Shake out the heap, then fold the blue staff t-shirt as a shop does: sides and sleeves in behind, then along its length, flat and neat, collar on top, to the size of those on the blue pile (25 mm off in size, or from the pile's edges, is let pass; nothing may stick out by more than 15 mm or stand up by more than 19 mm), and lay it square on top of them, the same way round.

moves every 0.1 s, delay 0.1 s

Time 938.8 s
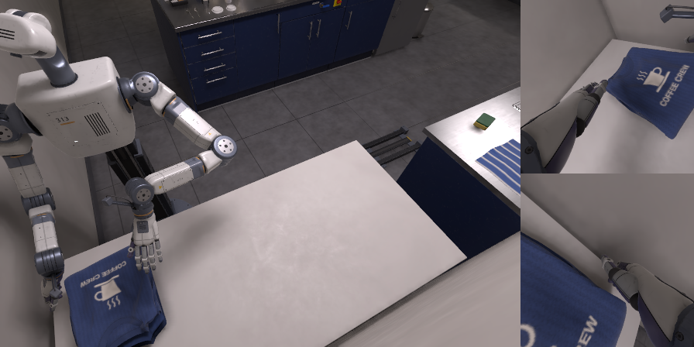C554 R323779315522597513417526451000t564595580i523580605m505584611r487578606l469569591e285740387 L403736346492599513491486599029t556396574i527357597m504347601r482355597l460376584e466701419

hold
hold
hold
R504500494
R507500488
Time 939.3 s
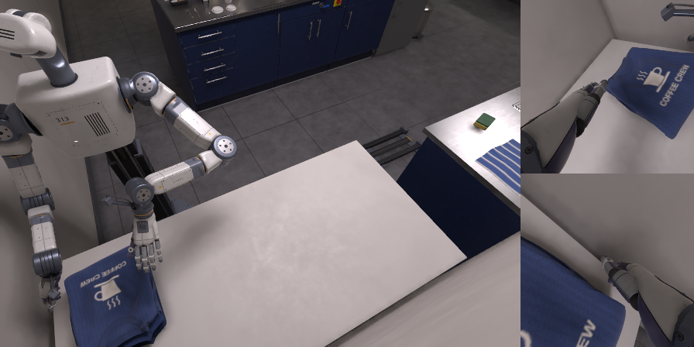C554 R322779314522597513417526451000t564595580i523580605m505584611r487578606l469569591e284740387 L403736346492599513491486599029t556396574i527357597m504347601r482355597l460376584e466701419

R510500482
R511501479
R514501476e514493479
R515500475e515491478
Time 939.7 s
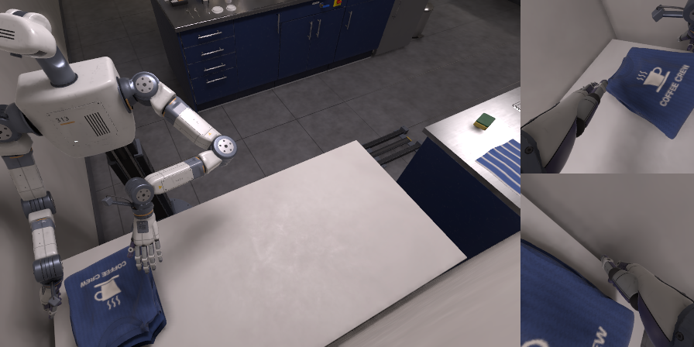C554 R326779308522597514417526451000t564595580i523580605m505584611r487578606l469569591e289738382 L403736346492599513491486599029t556396574i527357597m504347601r482355597l460376584e466701419

R515500474e516491478
R515501475e517490479
R516501477e513489478
R516500479e509487477
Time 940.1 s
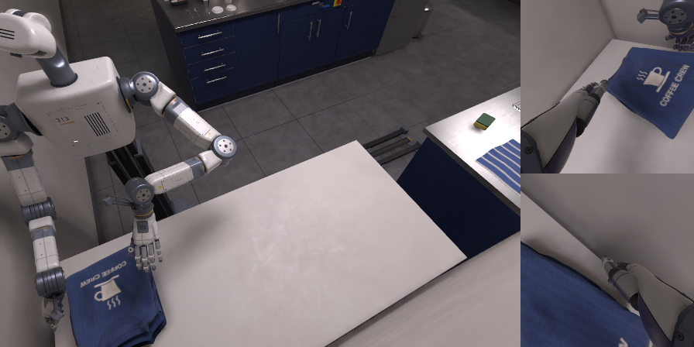C554 R332779298522597514417526451000t564595580i523580605m505584611r487578606l469569591e295735373 L403736346492599513491486599029t556396574i527357597m504347601r482355597l460376584e466701419

R513500482e508489481
R510501486e510491487
R507501492e507495494
hold
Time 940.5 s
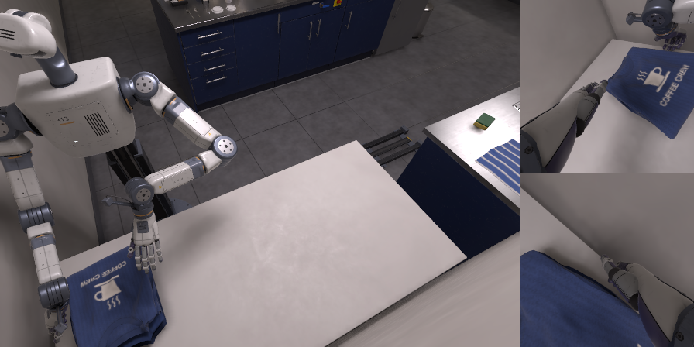C554 R338780291522597514417526451000t564595580i523580605m505584611r487578606l469569591e300730365 L403736346492599513491486599029t556396574i527357597m504347601r482355597l460376584e466701419

hold
R500499500499500500500
hold
hold
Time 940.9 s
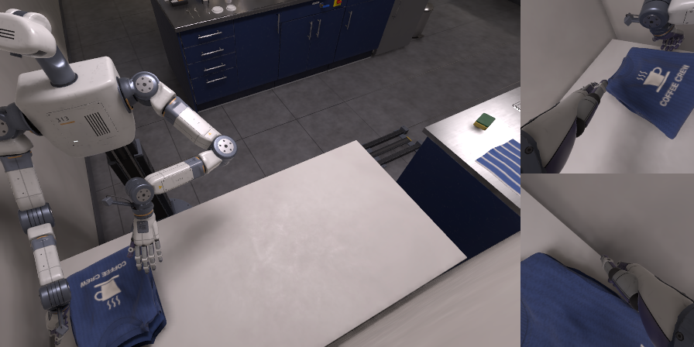C554 R338780290522597513417526451000t564595580i523580605m505584611r487578606l469569591e300730364 L403736346492599513491486599029t556396574i527357597m504347601r482355597l460376584e466701419

R500501500
R502501501
R504501502
R506501503
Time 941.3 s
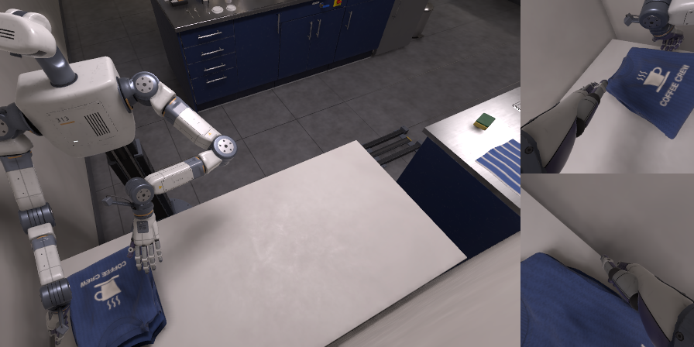C554 R339780290522597513417526451000t564595580i523580605m505584611r487578606l469569591e300730365 L403736346492599513491486599029t556396574i527357597m504347601r482355597l460376584e466701419

R506501503
R506501503
R505500503
R505500503
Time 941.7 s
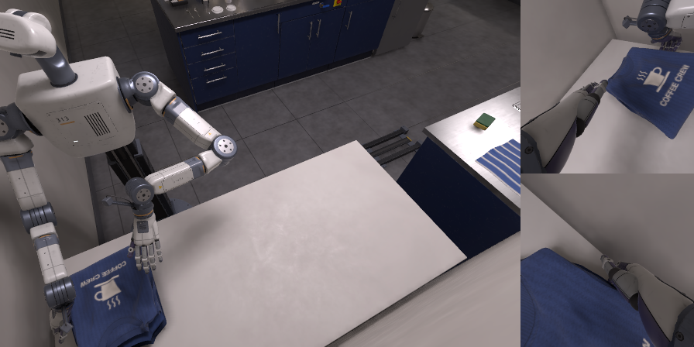C554 R341780291522597513417526451000t564595580i523580605m505584611r487578606l469569591e302730365 L403736346492599513491486599029t556396574i527357597m504347601r482355597l460376584e466701419

R506499503
R506499503
R505499503
R505500503
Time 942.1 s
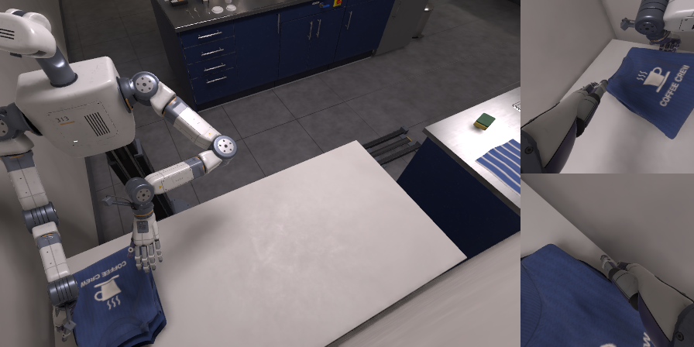C554 R343780292522597513417526451000t564595580i523580605m505584611r487578606l469569591e303730366 L403736346492599513491486599029t556396574i527357597m504347601r482355597l460376584e466701419

R505500503
R505499503
R504499502
R503499501
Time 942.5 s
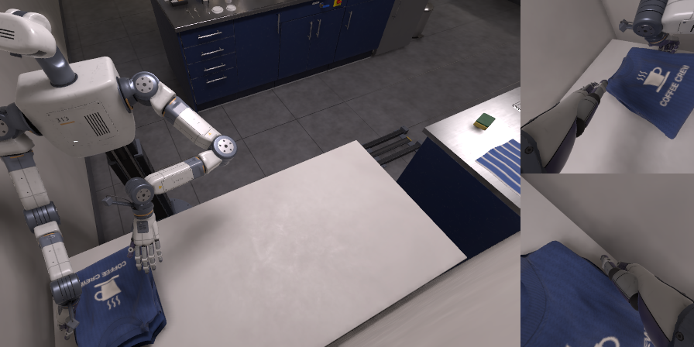C554 R345779294522597513417526451000t564595580i523580605m505584611r487578606l469569591e304730366 L403736346492599513491486599029t556396574i527357597m504347601r482355597l460376584e466701419

hold
hold
R499500500
R496500498
R492500496501501500500
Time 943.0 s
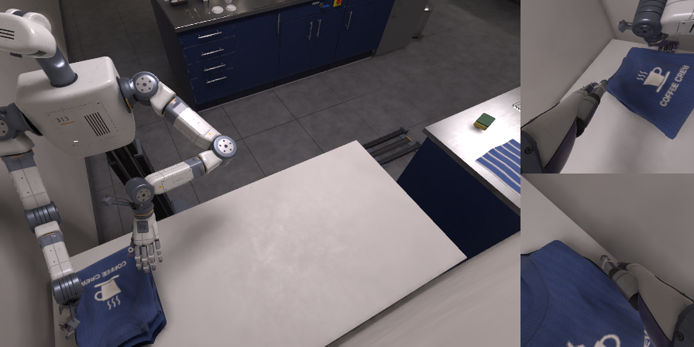C554 R346779294522597513417526451000t564595580i523580605m505584611r487578606l469569591e304730366 L403736346492599513491486599029t556396574i527357597m504347601r482355597l460376584e466701419

R488500494
R486499494
R486499494
R487499494
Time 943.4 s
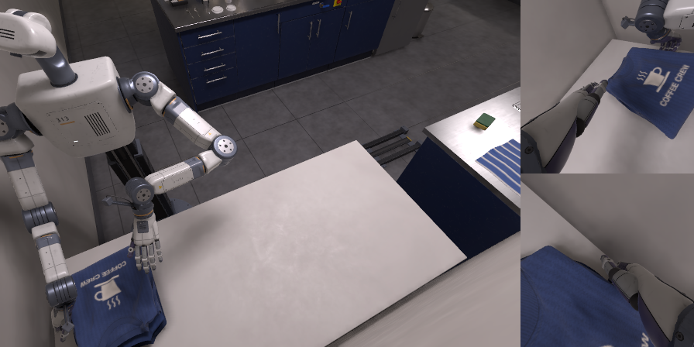C554 R342779292522597513417526451000t564595580i523580605m505584611r487578606l469569591e303730365 L403736346492599513491486599029t556396574i527357597m504347601r482355597l460376584e466701419

R489498495
R491497497500500501500
R491494500
R491491502
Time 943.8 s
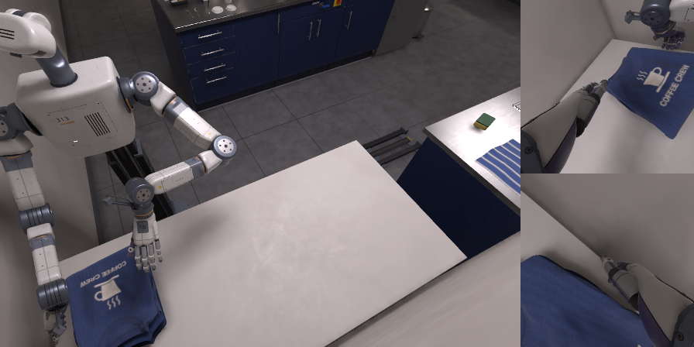C554 R337778290522597513417526451000t564595580i523580605m505584611r487578606l469569591e300730365 L403736346492599513491486599029t556396574i527357597m504347601r482355597l460376584e466701419

R491488505
R492488506
R494489506
R495490506
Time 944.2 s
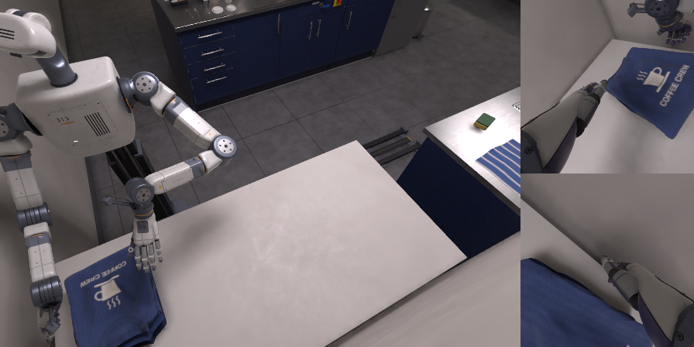C554 R333774291522597513416525451000t564595580i523580605m505584611r487578606l469569591e297730366 L403736346492599513491486599029t556396574i527357597m504347601r482355597l460376584e466701419

R497494504
hold
hold
hold
R500490500
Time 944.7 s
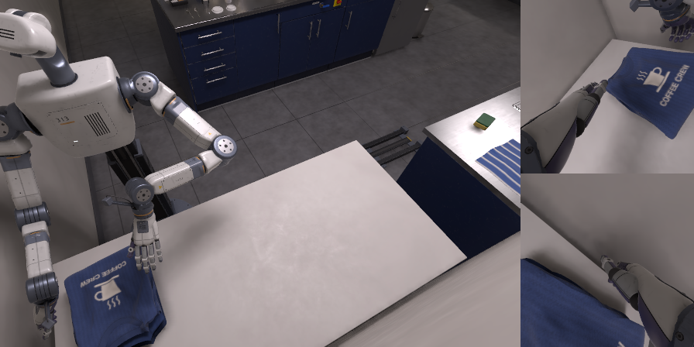C554 R332771293522597513416525451000t564595580i523580605m505584611r487578606l469569591e295731366 L403736346492599513491486599029t556396574i527357597m504347601r482355597l460376584e466701419

R499480499500499499500e494496494
R498472499500498499500
R498470499500497500500
R500470500500494500500
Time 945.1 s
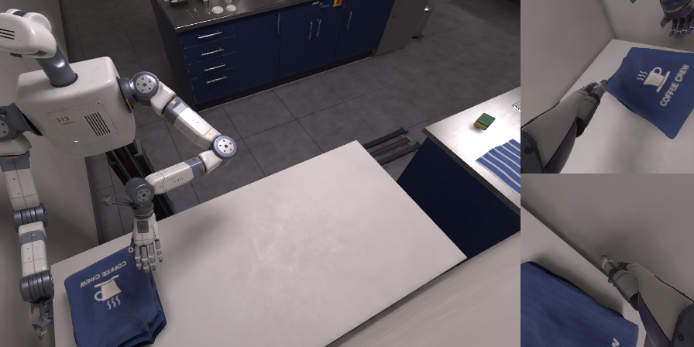C554 R332765293522597513417526450000t564595580i523580605m505584611r487578606l469569591e294730365 L403736346492599513491486599029t556396574i527357597m504347601r482355597l460376584e466701419

R502472501499492500500
R504473504499489501500
R506473505498487502500e490493492
R509474508498486502500e475482482
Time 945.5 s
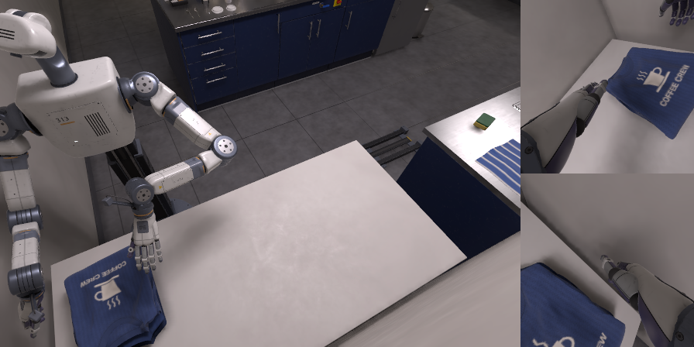C554 R332753293520597514423525442000t564595580i523580605m505584611r487578606l469569591e292728362 L403736346492599513491486599029t556396574i527357597m504347601r482355597l460376584e466701419

R512477511498486502500e466473476
R513480515499487502500e469472477
R515484517500487501500e480477482
R517487518500488501500e488482486
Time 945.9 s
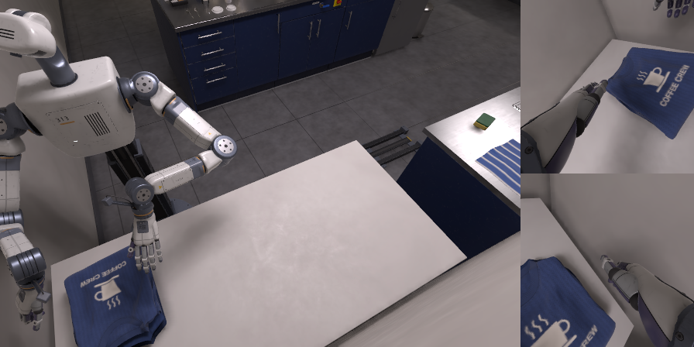C554 R336744297514598514435520427000t564595580i523580605m505584611r487578606l469569591e281719354 L403736346492599513491486599029t556396574i527357597m504347601r482355597l460376584e466700419

R517490517499489501500e493486489
R515493516499490501500e497490492
R512495512499492501500e499493495
R506499506500495500500e500497497
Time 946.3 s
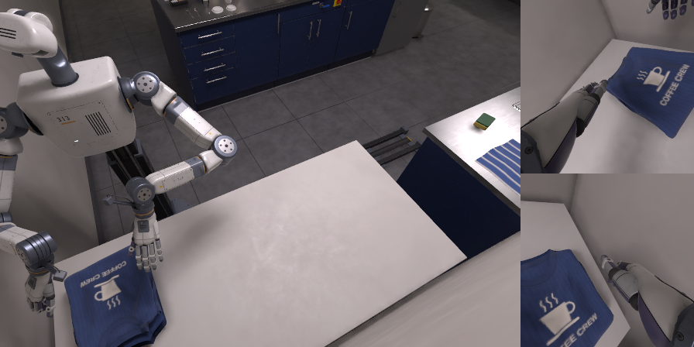C554 R343739305510598515447517417000t564595580i523580605m505584611r487578606l469569591e278713349 L404736346491599513491486599029t556396574i527357597m504347601r482355597l460376584e466701419

hold
R498501497
hold
hold
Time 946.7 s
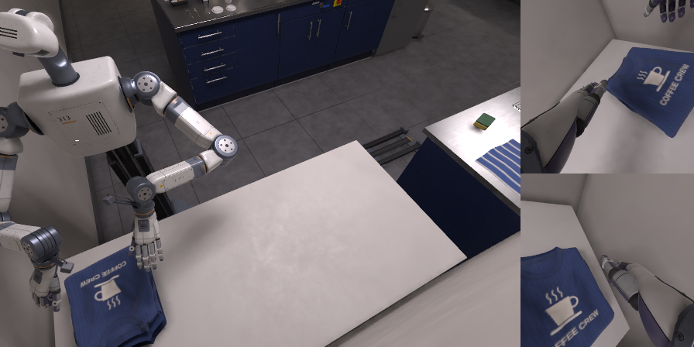C554 R345738308509599515450517415000t564595580i523580605m505584611r487578606l469569591e278713349 L404736347491599513491486599029t556396574i527357597m504347601r482355597l460376584e466701419

B500504500
B499517500
B497533500
B497543501
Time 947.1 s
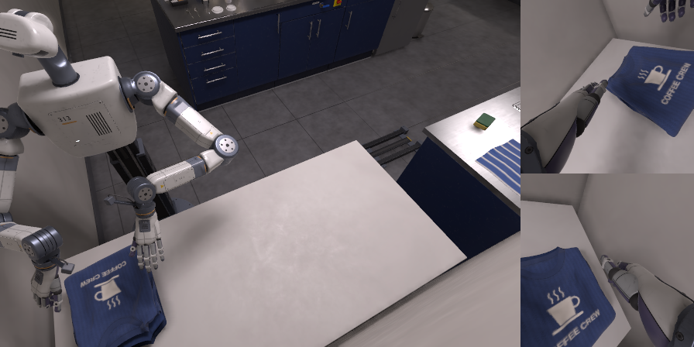C554 R347739308510598515450518415000t564595580i523580605m505584611r487578606l469569591e281712350 L405736347492599514491486599029t556396574i527357597m504347601r482355597l460376584e468701420

B497545501
B497538501
B499522500
hold
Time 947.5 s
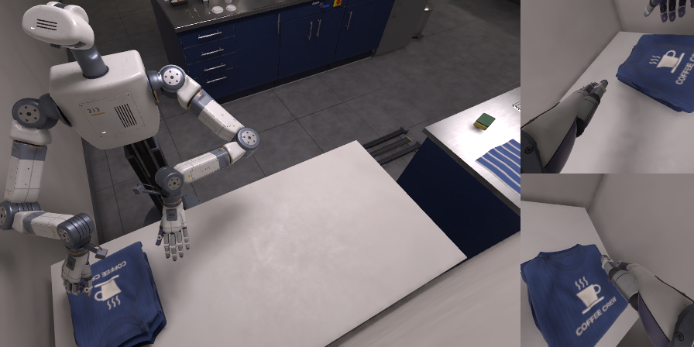C554 R367738318508599515450517415000t564595580i523580605m505584611r487578606l469569591e297713358 L425736357491599513490486599029t556396574i527357597m504347601r482355597l460376584e485701429

hold
hold
hold
hold
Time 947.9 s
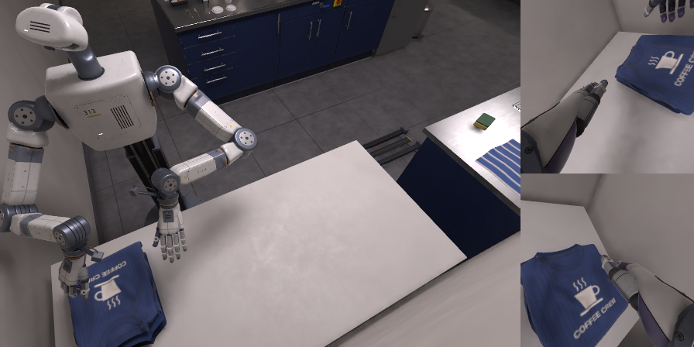C554 R363739316509598515450518415000t564595580i523580605m505584611r487578606l469569591e298713358 L422736355492599513490486599029t556396574i527357597m504347601r482355597l460376584e486701429

hold
hold
hold
hold
